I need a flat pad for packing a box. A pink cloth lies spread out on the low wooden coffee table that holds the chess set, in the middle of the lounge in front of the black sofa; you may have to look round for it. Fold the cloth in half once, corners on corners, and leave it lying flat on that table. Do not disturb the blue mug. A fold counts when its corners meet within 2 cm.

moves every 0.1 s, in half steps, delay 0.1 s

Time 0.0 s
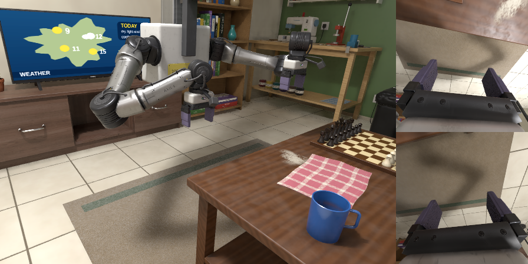C522 R504579471499600500422499437094e430566458 L601554518500600501422501438094e616541591

hold
L502502496
L504504490e500492496
L508510478500498500500e500484490
L514514468500496500500e500476486
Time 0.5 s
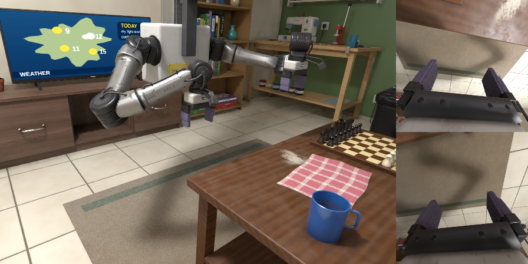C522 R504579471499600500422499437094e430566458 L602554517500600501422500438094e616541591

L518522456500494500500e498472478
L520524446500494500500e494468468
L522528438500494500500e490466460
L525530434498492500500e486470452
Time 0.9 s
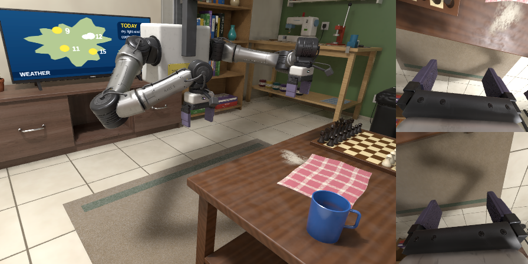C522 R504579471499600500422499437094e430566458 L606559507500600501424501435094e615535586

L527532432498492500500e480486444
L525532430498492500500e474498440
L523530434500494498500
L524530438500494498500
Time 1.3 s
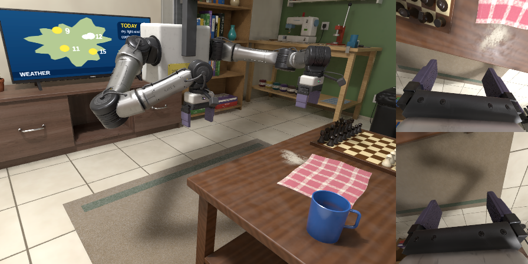C522 R504579471499600500422499437094e430566458 L611565493500600501428500430094e611532575

L522526444498494500500
L518524454498494500500
L514518466
L510512476500498498500
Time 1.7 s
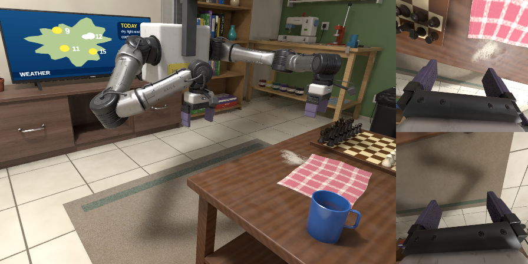C522 R504579471499600499422499437094e430566458 L615571482500600501431500428094e604533563

L506506486
hold
hold
hold
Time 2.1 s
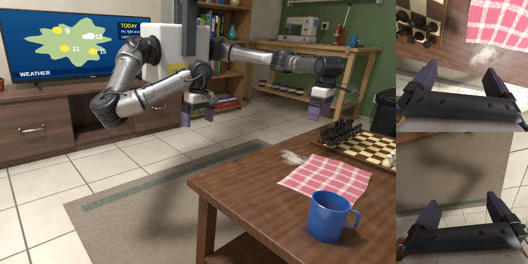C522 R504579471499600500422499437094e430566458 L616572479500600501431501427094e601533559

L502500502500498500500
B500500499
L502500502
L504500504 B500500498
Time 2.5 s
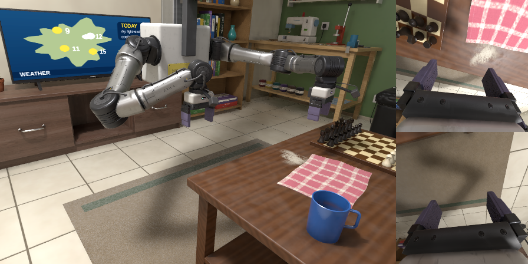C522 R504579471499600500422499437094e430566458 L616572479500600501432501427094e602533559

L506500508 B500500497
L506500508500498500500 B500500495
L506500510 B500500495
L508500512500498500500 B500500494
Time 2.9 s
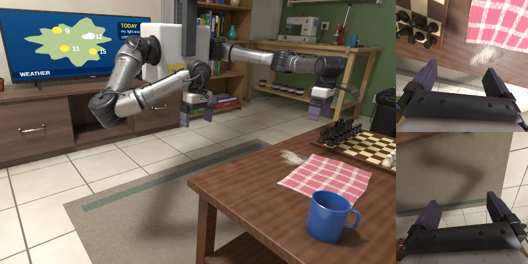C522 R503579470499600500422499438094e429566459 L616572479500600501432501427094e602533560

L510500514500496500500 B500500494
L510500514 B500500493
L512500516500498500500 B500500492
L514500518500496500500 B500500491
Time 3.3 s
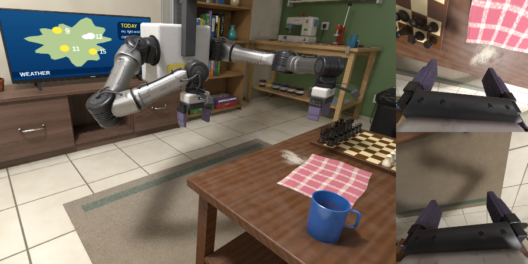C522 R500579470499600500420499439094e427566460 L616572479500600501432501427094e604533560

L514500520 B500500490
L516500522500496502500 B500500489
L516500522500496502500 B500500489
L518500524500494500500 B500500488
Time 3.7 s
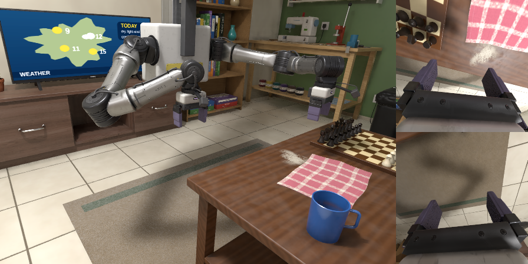C522 R497579469499600500419499442094e423566461 L616572479500600501432500427094e606534560

L518500526500494500500 B500500488
L520500528500494500500 B500500487
L520502528500494500500e518494530 B500500486
L520500528500494500500e518492530 B500500485
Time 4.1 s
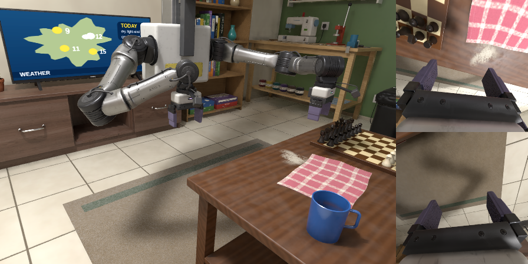C522 R492579468499600500417499445094e418566463 L617572480500600500432500427094e608535561

L522498530500494500500e518496530 B500500484
L524500534500494500500e518506530 B500500484
L524500534500494500500e518504532 B500500483
L526502536500494500500 B500500483
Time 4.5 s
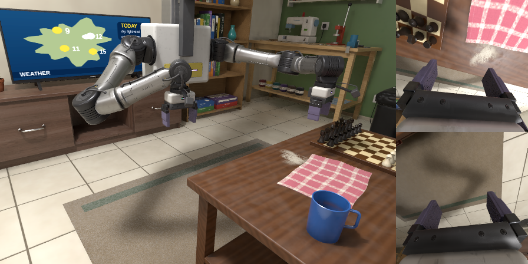C522 R487579468499600500414499449094e413566466 L616572480500600500432500427094e611534561

L528500538500492500500 B500500482
L528500538502492500500 B500500482
L526500538500492500500 B500500481
L528500540500492500500 B500500480
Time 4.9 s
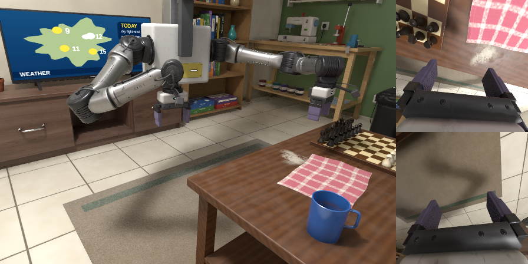C522 R481579467499600500412499453094e407566469 L617572480500600501432501427094e613534561

L530500542500492500500 B500500479
L530500542500492500500 B500500479
L530500542500492500500 B500500479
L532500544500492500500 B500500479
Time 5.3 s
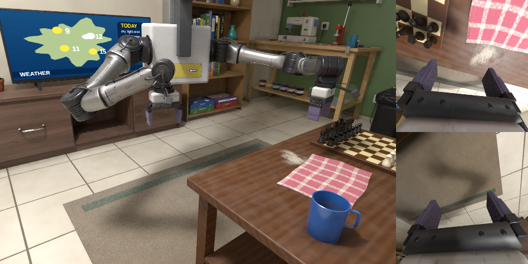C522 R473579467499600500409499459094e400566473 L617572480500600500432500427094e616535561

L532500544500492500500 B500500478
L532500546500490500500 B500500477
L532500548500490500500 B500500477
L534500548500490500500e520490550 B500500477
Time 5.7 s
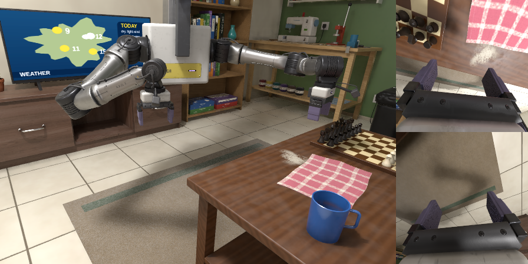C522 R465579467499600500406499465094e393566479 L617572480500600500432500427094e619535561

L534500548500490500500e518494546 B500500476
L536500550502490500500e518494550 B500500475
L536502550502490502500e516500548 B500500475
L536500550500490502500e516500548 B500500476
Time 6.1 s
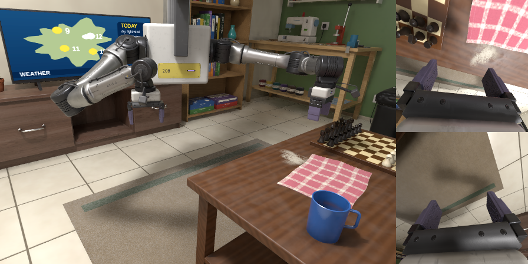C522 R457579468499600500404499472094e385566485 L617572480500600501432501427094e621534561

L536498550500490500500e516496550 B500500475
L536502552500490500500e518492556 B500500475
L536500552500490500500e516496552 B500500474
L538498552500490500500e516492556 B500500474
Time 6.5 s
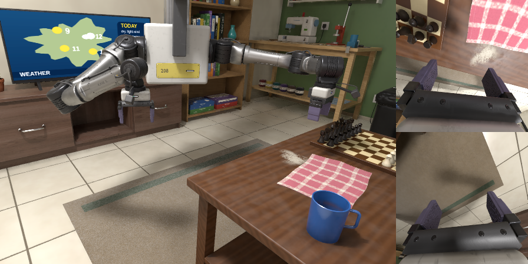C522 R448579470499600500402499479094e378566492 L617572480500600501432500426094e623533561

L538500552500490500500e514494554 B500500474
L538500554500490500500e514494554 B500500474
L538500554500490500500 B500500474
L538502554500490500500 B500500474
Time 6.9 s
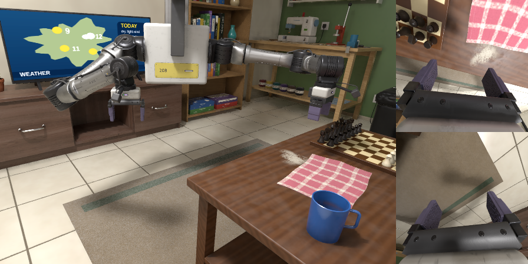C522 R439579472499600500401499486094e371566499 L617572480500600500432500427094e625532561

L538500554500490500500 B500500474
L536498554500490500500 B500500474
L536500554500488500500 B500500473
L538500554502488500500 B500500473
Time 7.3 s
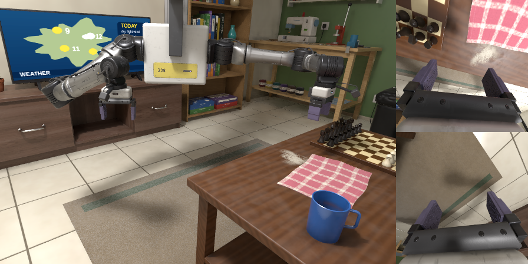C522 R431579476499600500400499494094e364566507 L617572480500600500432500427094e626530561

L538500554502490500500 B500500474
L538500552500490500500 B500500474
L538500552500490500500 B500500474
L538500554500490500500 B500500474
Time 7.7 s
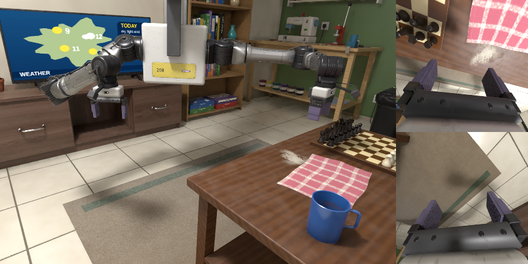C522 R422579479499600500400499502094e358566516 L617572480500600500432500427094e626528561

L536500554500490500500 B500500474
L536500552500488500500 B500500474
L536500552500490500500 B500500474
L538500552500490500500 B500500475
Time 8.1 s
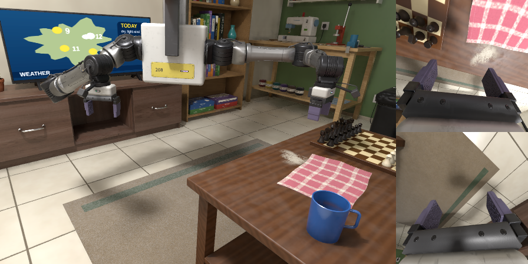C522 R414579484499600500400499509094e353566525 L617572480500600501432500426094e626524561

L538500552500490500500 B500500475
L536500552500490500500 B500500475
L534500550500490500500 B500500475
L534500550500490500500e500488548 B500500475
